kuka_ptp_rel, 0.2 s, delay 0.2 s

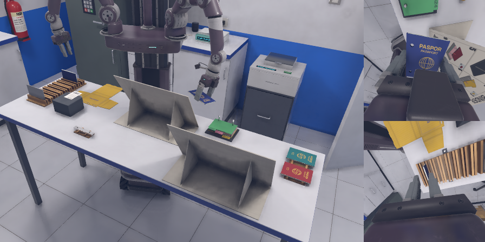R joints 81 18 35 109 -2 30 43, 100 -460 235, -5 18 -98, 85 -50 -14, 24. L joints 41 38 29 95 29 28 -17, 355 376 167, 5 -25 -97, 78 -60 20, 87. Torso joints 855. Base. Camera 1700 408 915, -82 -8 -56, -12 99 3

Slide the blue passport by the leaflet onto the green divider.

R: PTP_REL {A1 4.02, A2 6.32, A3 -0.44, A4 -6.25, A5 2.73, A6 -1.16, A7 -10.09}
L: PTP_REL {A1 0.32, A2 7.06, A3 -4.05, A4 -7.45, A5 -8.85, A6 1.52, A7 12.95}
L: GRIP(76.0)
